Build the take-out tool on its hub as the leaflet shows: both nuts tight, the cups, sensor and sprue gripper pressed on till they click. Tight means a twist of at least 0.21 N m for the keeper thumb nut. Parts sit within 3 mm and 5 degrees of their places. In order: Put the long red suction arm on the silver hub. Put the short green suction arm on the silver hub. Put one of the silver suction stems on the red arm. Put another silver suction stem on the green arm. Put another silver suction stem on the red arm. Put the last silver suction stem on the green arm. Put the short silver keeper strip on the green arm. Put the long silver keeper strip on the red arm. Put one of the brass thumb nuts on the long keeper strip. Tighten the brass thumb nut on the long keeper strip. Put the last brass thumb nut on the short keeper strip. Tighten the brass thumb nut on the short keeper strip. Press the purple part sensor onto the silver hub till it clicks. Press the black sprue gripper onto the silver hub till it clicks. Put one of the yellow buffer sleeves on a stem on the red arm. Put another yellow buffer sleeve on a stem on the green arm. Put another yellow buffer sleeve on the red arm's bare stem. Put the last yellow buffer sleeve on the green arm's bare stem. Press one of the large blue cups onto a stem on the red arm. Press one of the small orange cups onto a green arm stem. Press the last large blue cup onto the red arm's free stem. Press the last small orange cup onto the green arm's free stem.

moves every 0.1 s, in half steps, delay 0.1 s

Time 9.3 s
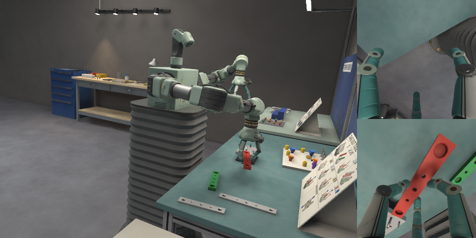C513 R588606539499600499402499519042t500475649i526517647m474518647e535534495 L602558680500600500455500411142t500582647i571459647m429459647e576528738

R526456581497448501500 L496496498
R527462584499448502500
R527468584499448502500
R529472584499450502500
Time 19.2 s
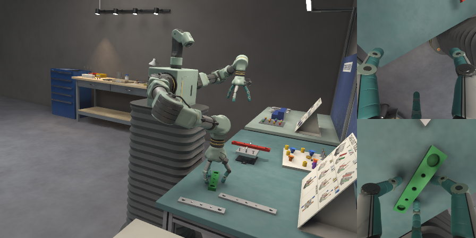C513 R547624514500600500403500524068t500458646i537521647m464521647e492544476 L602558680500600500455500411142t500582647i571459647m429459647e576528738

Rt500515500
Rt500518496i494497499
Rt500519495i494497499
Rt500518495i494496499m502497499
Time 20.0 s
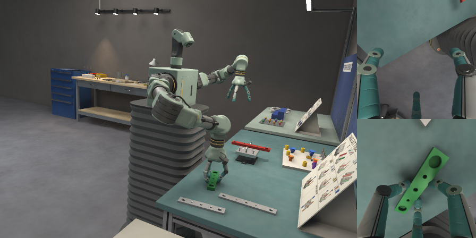C513 R547624514500600500403500524044t500477648i526520647m473520647e492544476 L602558680500600500455500411142t500582647i571459647m429459647e576528738

Ri492482495m508482495
hold
hold
R500482500
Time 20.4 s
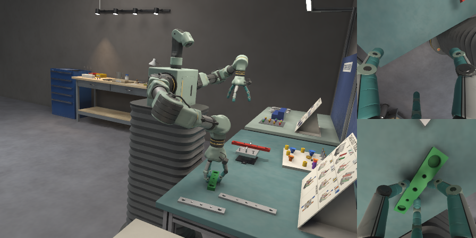C513 R547624514500600500403500524043t500476649i526518647m473517647e492544476 L602558680500600500455500411142t500582647i571459647m429459647e576528738

R501460503500496500500
R507434510500484500500
R514414519500470500500
R525404537499458502500
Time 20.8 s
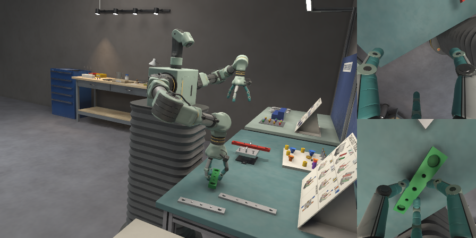C513 R547620514500600500402500522042t500475650i525517647m473516647e492541475 L602558680500600500455500411142t500582647i571459647m429459647e576528738

R540404554499452502500
R553414569497448501500
R563426580497448501500
R569438587497446501500e618450545
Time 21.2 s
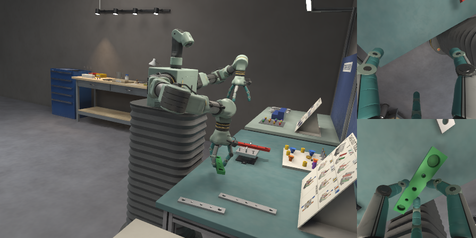C513 R553606521499600499400499499042t500474650i525517647m473516647e501534477 L602558680500600500455500411142t500582647i571459647m429459647e576528738

R572448590499448502500
R573458593499446502500
R574468596499448502500
R575474598499446502500
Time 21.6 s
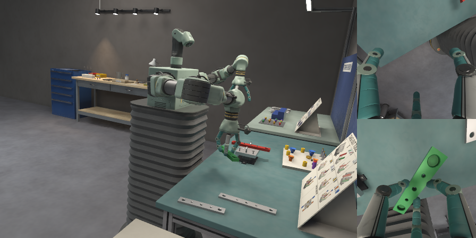C513 R564598535499600498404498471042t500474650i525517647m473516647e519526484 L602558680500600500455500411142t500582647i571459647m429459647e576527738

R578478597499448502500
R577482599499448502500
R578484597499448502500
R575488598499446502500
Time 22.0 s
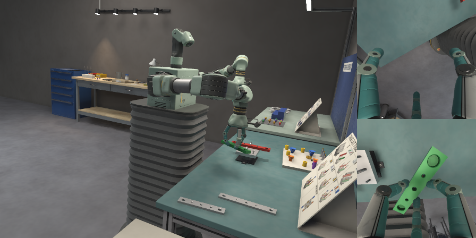C513 R576595550498600497416496445042t500474650i525517647m473516647e536523496 L602558680500600500455500411142t500582647i571459647m429459647e576527738

R578490597499446502500
R575492598499448502500
R575496594499450502500
R562508582501456503500
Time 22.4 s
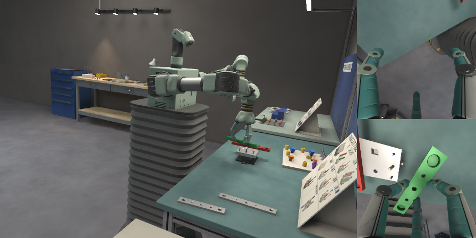C513 R589594565497600495435494424042t500474650i525517647m473516647e550520512 L602558680500600500455500411142t500582647i571459647m429459647e576527738

R548520565501464503500
R528528541502476501500
R513528521
R504520506
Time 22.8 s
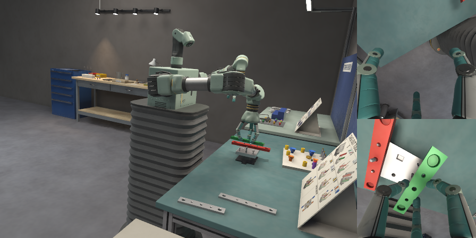C513 R597596576496600495453493412042t500474650i525517647m473516647e558522524 L602558680500600500455500411142t500582647i571459647m429459647e576527738

R500512500
hold
hold
hold
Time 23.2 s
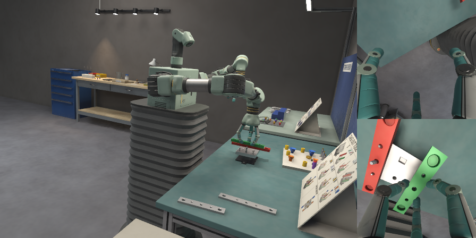C513 R598599577497600495455494411042t500474650i525517647m473516647e558524525 L602558680500600500455500411142t500582647i571459647m429459647e576527738

hold
hold
hold
R495500498503500497500
R493502495507500494500
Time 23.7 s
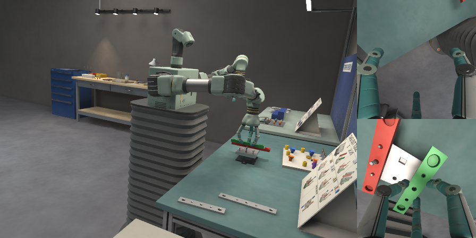C513 R598600577497600495455494411042t500474650i525517647m473516647e558524525 L602558680500600500455500411142t500582647i571459647m429459647e576527738

R492506494512498492500
R494508493515498491500
R493510495515498491500
R495510496514498493500
